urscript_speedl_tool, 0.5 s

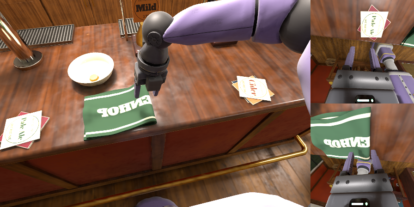R -23 340 278, -18 98 -1, 95 17 27, 42. L -397 271 168, 0 100 0, 98 0 21, 36. Camera 408, 0 82 58, 100 0 0

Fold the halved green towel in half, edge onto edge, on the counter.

speedl(in_tool([0.013, 0.018, 0.073, 0.00, 0.00, 0.00]), a=5) # right
rq_move(97) # right
speedl(in_tool([0.000, 0.001, 0.000, 0.00, 0.00, 0.00]), a=5) # left
rq_move(122) # left
